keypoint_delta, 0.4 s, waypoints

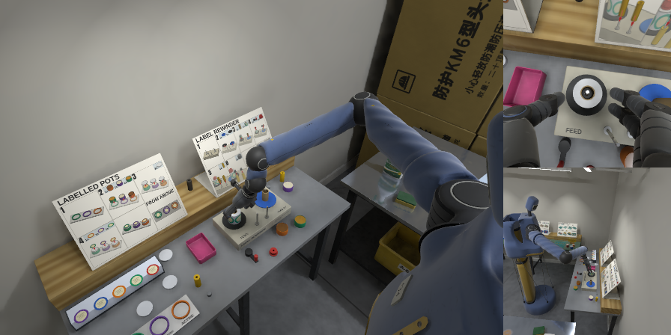R -65 1014 889, -31 90 30, 70 0 71, 77, tips 0 -51 176, 15 49 178, -15 50 178. Base. Camera 1155, 0 66 75, 100 0 0

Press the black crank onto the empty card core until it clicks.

R484460485515507544569507477t500500500i500500500m500500500 B500500500
